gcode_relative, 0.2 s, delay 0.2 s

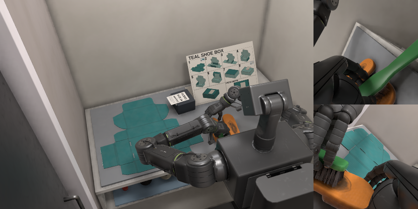R 527 -38 67, 0 16 -99, -1 99 16, 51, tips 13 7 104, 17 72 105, 3 68 105, -11 64 102, -23 66 91. L 422 -35 67, 35 -5 -94, 4 100 -4, 23, tips 11 -25 104, 19 -60 105, 3 -61 103, -11 -61 102, -24 -59 92. Base. Camera -482 440 1203, 73 -13 -67, -26 -96 -9

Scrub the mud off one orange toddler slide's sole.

T1 G91 G1 X0.0 Y0.0 Z0.0 A0.0 B0.0 C0.0 S36.2
T1 M100 (thumb) 0.1 1.2 -0.4
T1 M100 (index) 0.0 -1.2 0.8
T2 G91 G1 X11.7 Y2.6 Z5.2 A0.0 B0.0 C0.0 S8.0
